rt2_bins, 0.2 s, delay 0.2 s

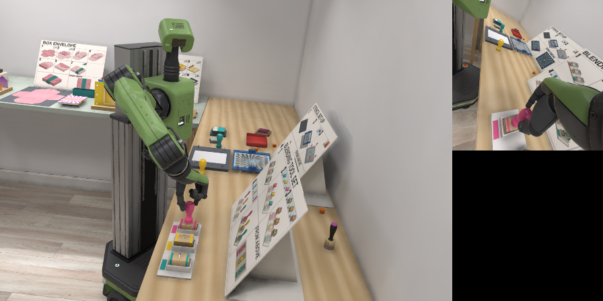R 492 -400 97, 0 0 -100, 15 99 0, 18, tips 16 23 124, 15 70 125, 7 43 72, -10 41 64. Base. Camera 1076 -1162 675, -49 78 -39, 82 56 10

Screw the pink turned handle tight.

0 128 128 128 128 128 128 242 127 132 128 130 124 128 128 128 128 128 128 128 128 128 128
